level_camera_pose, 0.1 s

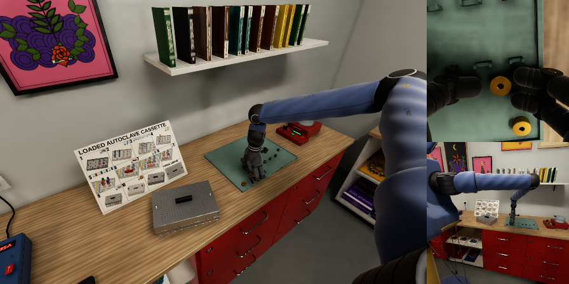R 190 743 721, 0 100 0, 41 0 -91, 32, tips 0 -28 158, 15 26 160, -15 26 160. Base. Camera 757, 0 59 81, 100 0 0
R548686430500600500541500409032t500500500i500500500m500500500 B500500500

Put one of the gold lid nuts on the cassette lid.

R547687430500600500541500409032i500501500m500500501
